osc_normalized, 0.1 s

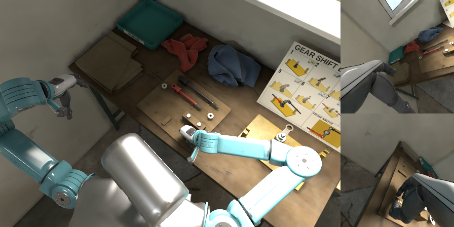R 439 -73 834, 0 -1 -100, 65 76 0, 4, tips 17 33 107, 18 61 108, 6 44 74. L 378 278 1161, 0 0 -100, -100 0 0, 96, tips 15 12 123, 21 -106 124, 4 -106 125. Base. Camera 76 -144 1830, 43 16 -89, 24 -97 -5

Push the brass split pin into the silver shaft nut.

[0.000, 0.000, 0.000, 0.000, 0.000, 0.000, 0.99, 0.007, 0.011, 0.000, 0.007, -0.005, 0.000, 0.000, 0.000, 0.000, 0.000, 0.000, 0.000, 0.000, 0.000, 0.000, -1.00, 0.000, 0.000, 0.000, 0.000, 0.000, 0.000, 0.000, 0.000, 0.000, 0.000, 0.000, 0.000]
